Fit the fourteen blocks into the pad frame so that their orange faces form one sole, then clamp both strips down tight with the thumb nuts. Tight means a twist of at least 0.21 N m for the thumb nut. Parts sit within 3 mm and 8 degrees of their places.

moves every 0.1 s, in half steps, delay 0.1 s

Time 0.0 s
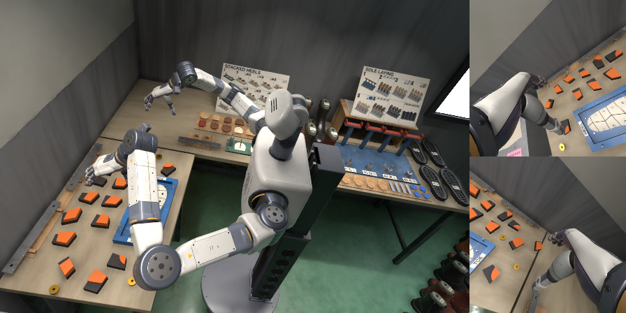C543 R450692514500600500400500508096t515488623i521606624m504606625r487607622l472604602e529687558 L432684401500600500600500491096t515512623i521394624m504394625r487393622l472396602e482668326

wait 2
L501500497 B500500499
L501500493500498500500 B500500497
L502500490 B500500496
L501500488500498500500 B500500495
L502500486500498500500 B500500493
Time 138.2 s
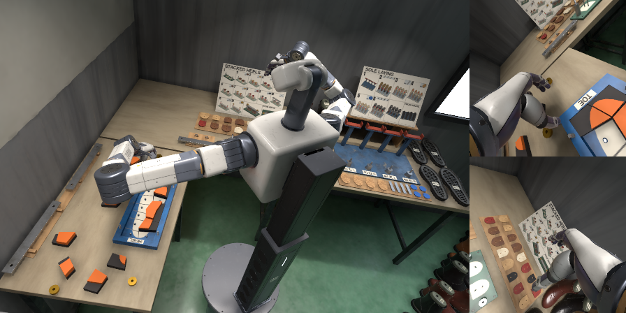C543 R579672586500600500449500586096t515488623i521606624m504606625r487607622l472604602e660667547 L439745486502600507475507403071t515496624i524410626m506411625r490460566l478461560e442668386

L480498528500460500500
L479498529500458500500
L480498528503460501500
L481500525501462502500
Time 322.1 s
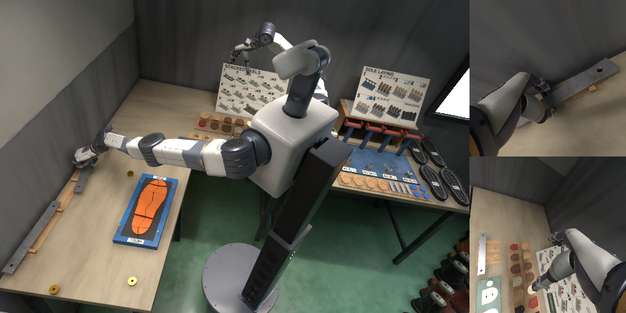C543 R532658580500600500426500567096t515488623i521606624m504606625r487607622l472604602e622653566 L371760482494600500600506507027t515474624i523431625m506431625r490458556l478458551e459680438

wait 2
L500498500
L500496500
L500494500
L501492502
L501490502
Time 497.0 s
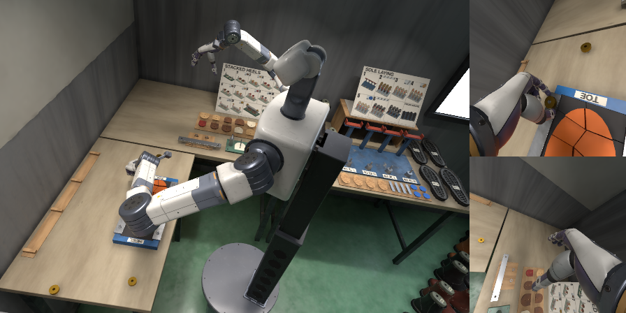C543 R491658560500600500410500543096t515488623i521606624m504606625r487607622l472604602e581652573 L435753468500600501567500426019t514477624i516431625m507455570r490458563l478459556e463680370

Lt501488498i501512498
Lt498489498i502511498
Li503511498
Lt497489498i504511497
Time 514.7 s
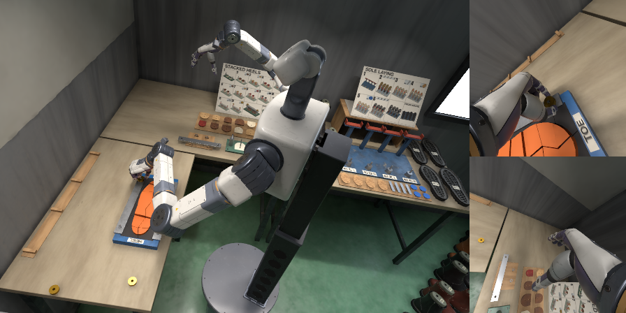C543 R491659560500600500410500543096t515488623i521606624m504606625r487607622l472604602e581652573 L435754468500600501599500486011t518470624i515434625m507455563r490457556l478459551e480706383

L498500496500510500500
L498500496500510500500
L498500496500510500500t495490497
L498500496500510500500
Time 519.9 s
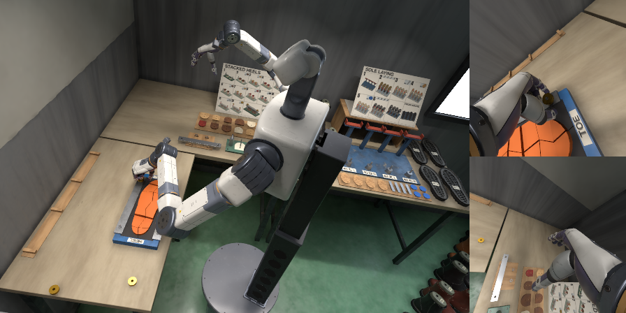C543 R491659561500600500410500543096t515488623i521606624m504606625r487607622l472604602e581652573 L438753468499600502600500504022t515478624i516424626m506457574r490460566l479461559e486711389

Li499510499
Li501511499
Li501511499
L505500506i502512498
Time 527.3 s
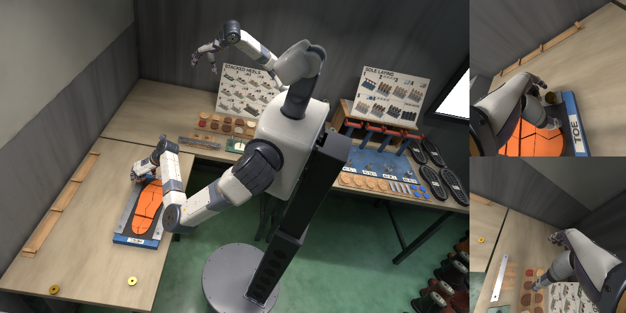C543 R491658560500600500410500543096t515488623i521606624m504606625r487607622l472604602e581652573 L438753467499600502598501520054t515500624i515406625m506457574r490460566l479461559e489713391

L500500500500470500500
L500500500500464500500t501500500
L499500503500464500500
L499500503500464500500
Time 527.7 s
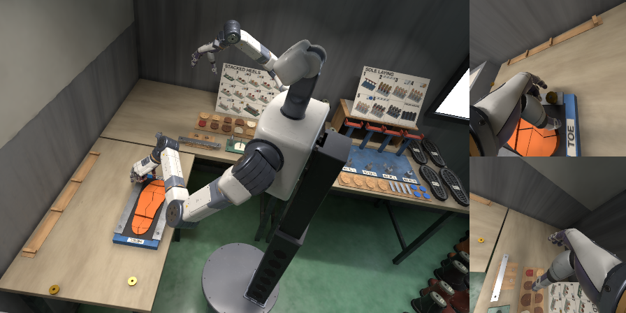C543 R491658560500600500410500543096t515488623i521606624m504606625r487607622l472604602e581652573 L438753467498600502591501542054t514500624i515406625m506457574r490460566l479461559e491713398

L499500498500514500500
L501500497
hold
hold
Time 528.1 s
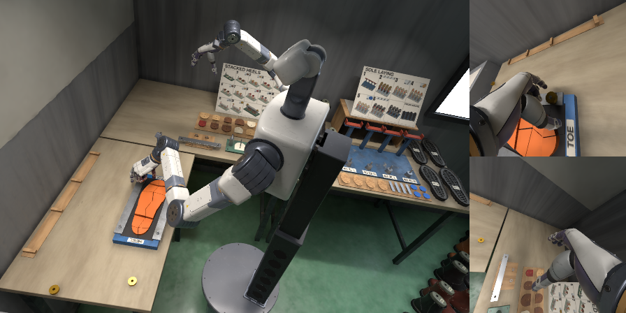C543 R491658560500600500410500543096t515488623i521606624m504606625r487607622l472604602e581652573 L438753466498600503593501537054t515500624i515406625m506457574r490460566l479461559e491714397

hold
L500500500500502500500t500511499i500489499
L500500500500506500500t500512499
L499500498500508500500i500493498
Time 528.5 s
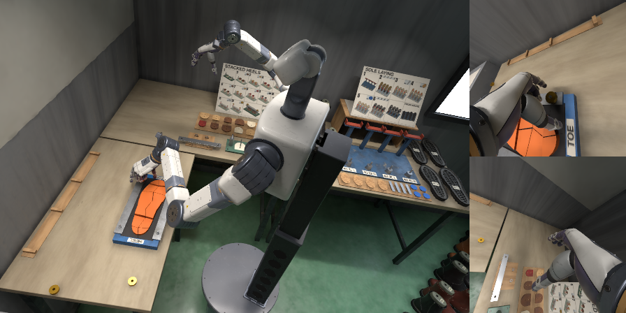C543 R491659560500600500410500543096t515488623i521606624m504606625r487607622l472604602e581652573 L438753466499600502594501535068t515510624i515396624m506457574r490460566l479461559e491714396

L499500498500510500500
L500500500500510500500
L500500500500508500500
L500500500500508500500
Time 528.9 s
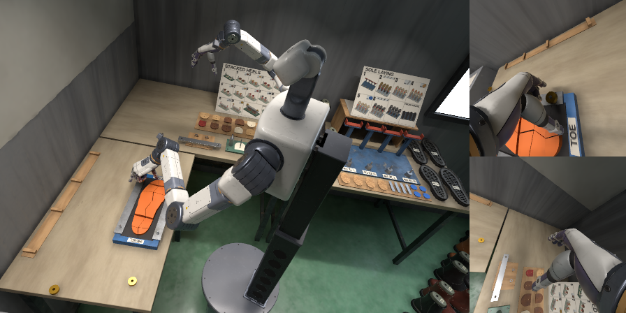C543 R491658560500600500410500543096t515488623i521606624m504606625r487607622l472604602e581652573 L438753466499600503596501529069t515512623i515399625m506457574r490460566l479461559e491714394

L500500500500508500500
L500500500500508500500
hold
hold
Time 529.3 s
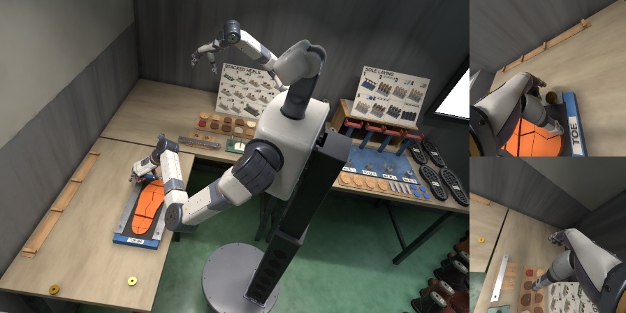C543 R491658560500600500410500543096t515488623i521606624m504606625r487607622l472604602e581652573 L438753466499600502597501524069t515512623i515399625m506457574r490460566l479461559e490714393

hold
hold
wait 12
L500500500500488500500
L500500500500464500500
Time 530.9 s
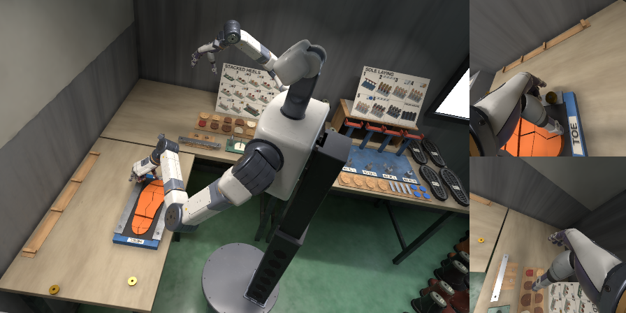C543 R491658560500600500410500543096t515488623i521606624m504606625r487607622l472604602e581652573 L438753466499600502597501525069t515512623i515399625m506457574r490460566l479461559e491714393

L499500503500446500500
L499500503500454500500
L501500502498476501500
L500500500
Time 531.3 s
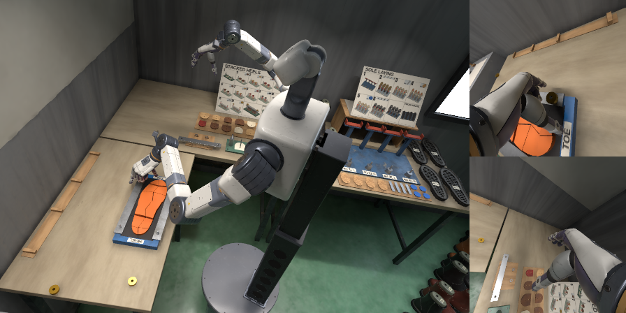C543 R491659560500600500410500543096t515488623i521606624m504606625r487607622l472604602e581652573 L438753467498600502585500553069t515512623i515399625m506457574r490460566l479461559e493714403

hold
hold
hold
hold
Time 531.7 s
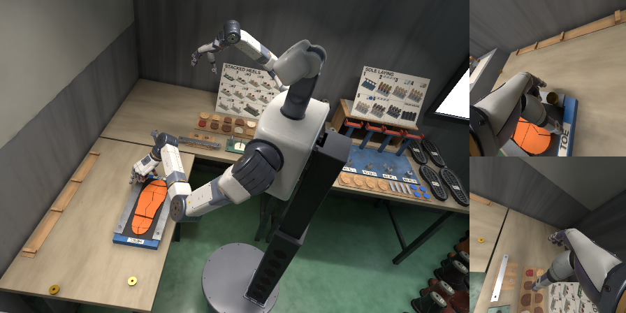C543 R491658560500600500410500543096t515488623i521606624m504606625r487607622l472604602e581652573 L438753466498600502584501554069t515512623i515399625m506457574r490460566l479461559e493714403

hold
hold
hold
Lt500490501i500504500
Li500504500
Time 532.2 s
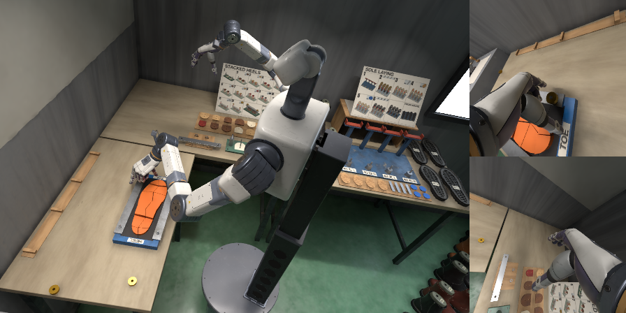C543 R491658560500600500410500543096t515488623i521606624m504606625r487607622l472604602e581652573 L438753466498600502584501554069t515512623i515399625m506457574r490460566l479461559e493714403

Lt500492501
Lt500494500
Lt500494500i500496498
Lt500495500i500492498
Lt500494500i500491498
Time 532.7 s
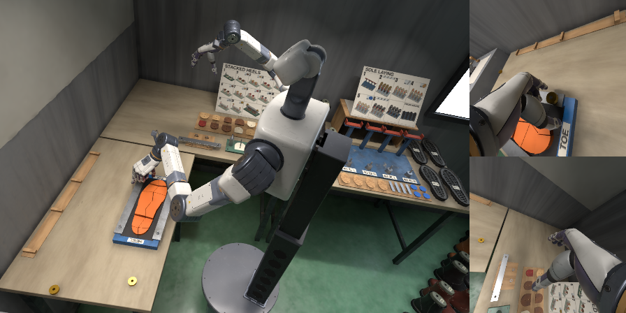C543 R491658560500600500410500543096t515488623i521606624m504606625r487607622l472604602e581652573 L438753466498600502584501554051t515498624i515407627m506457574r490460566l479461559e493714403

Lt500494500
Lt500495500
Lt500495500
Lt500496500
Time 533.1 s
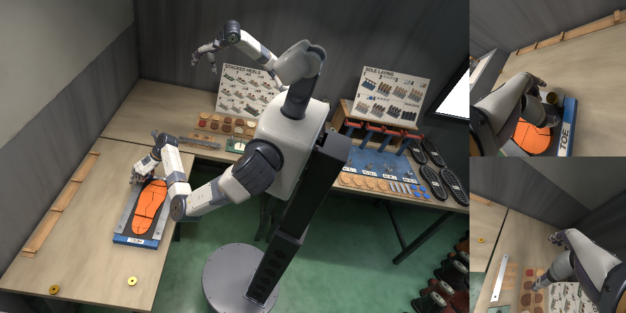C543 R491658560500600500410500543096t515488623i521606624m504606625r487607622l472604602e581652573 L438753466498600502584501554048t515491624i515398625m506457574r490460566l479461559e493714403

Lt500496500
Lt500497500
Lt500497500
Lt500497500
hold
Lt500498500
Lt500498500
Lt500499500i500504501m500500499r500500499
Lt500499500i500504500m500499500r499500500
Lt500499500i500504500m500499500
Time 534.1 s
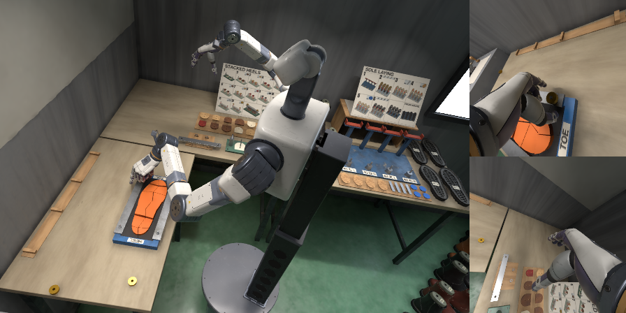C543 R491658560500600500410500543096t515488623i521606624m504606625r487607622l472604602e581652573 L438753466498600502584501554040t515484624i515401626m506457574r490460566l479461559e493714403

Li500504500m500500501
Lt500499500i500505500
Lt500499500i500505500r501500500
Lt500499500i500504500
Lt500504500i500504500m500500499
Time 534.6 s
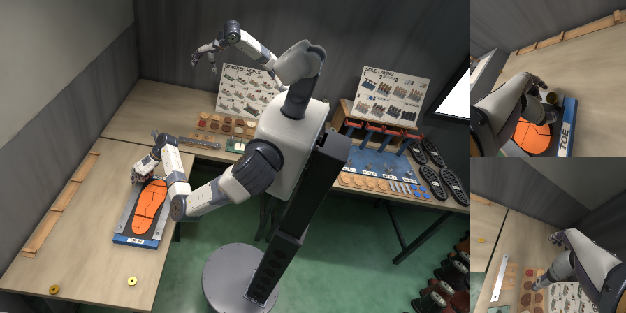C543 R491658560500600500410500543096t515488623i521606624m504606625r487607622l472604602e581652573 L438753466498600502584501554035t515483624i515410626m506456575r490460566l478461559e493714403

Li500504500
Li500504500
Lt500502500i500504500
Li500504500
Lt500501500i500504500
Li500504500
Lt500501500i500505500
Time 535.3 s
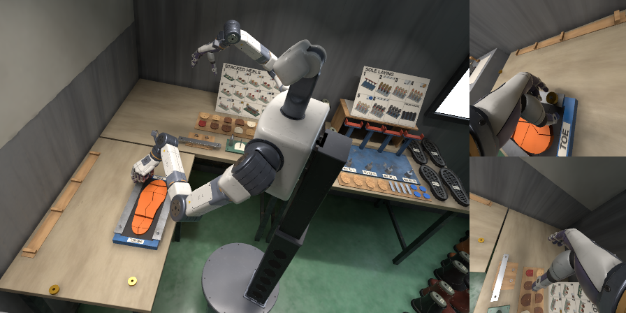C543 R491658560500600500410500543096t515488623i521606624m504606625r487607622l472604602e581652573 L438753466498600502584501554035t515487624i515418626m506456574r490460566l479461559e493714403

Li500505500
Li500505500
Li500505500
Li500505500
